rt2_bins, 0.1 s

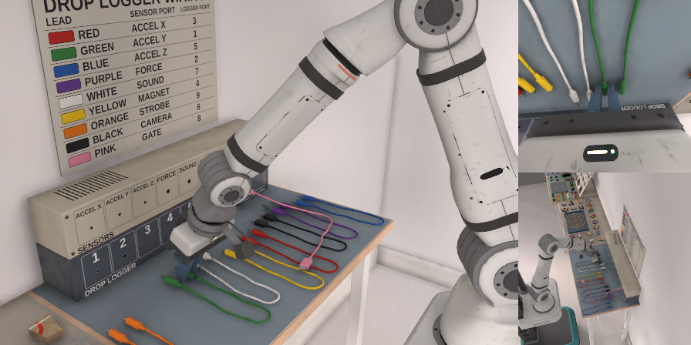R 529 217 835, 43 -1 -90, 1 100 0, 10. Camera -14 752 1340, 54 -75 -39, -81 -58 0

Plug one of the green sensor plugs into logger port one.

0 128 128 128 128 128 128 255
